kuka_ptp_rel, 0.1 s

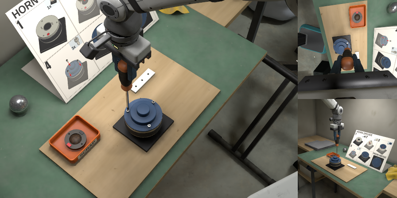R joints -32 29 99 0 53 99, 521 287 254, 1 0 -100, 92 39 0, 29. Torso joints 587. Camera 0 494 1014, 48 -24 -84, -45 -89 1

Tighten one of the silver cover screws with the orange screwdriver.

PTP_REL {A1 -0.02, A2 -0.07, A3 0.01, A4 0.09, A5 0.03, A6 -12.15}
GRIP(0.0)
